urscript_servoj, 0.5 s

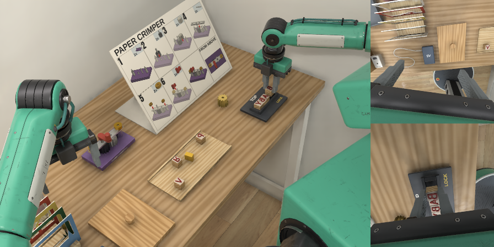R joints 84 46 -91 82 86 -84 109, 672 -325 58, 0 0 -100, -95 -30 0, 23. L joints 113 67 -93 106 -76 105 -140, 519 398 296, 0 0 -100, 0 -100 0, 110. Torso joints 581. Camera -141 503 1013, 62 -37 -70, -57 -82 -6
servoj([1.4611, 0.8090, -1.5869, 1.4340, 1.5076, -1.4653, 1.8944]) # right
rq_move(201) # right
servoj([1.9674, 1.1770, -1.6205, 1.8473, -1.3346, 1.8304, -2.4441]) # left
rq_move(0) # left
set_torso([0.581])

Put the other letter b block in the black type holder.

servoj([1.4545, 0.8049, -1.5876, 1.4344, 1.5036, -1.4606, 1.9128]) # right
rq_move(210) # right
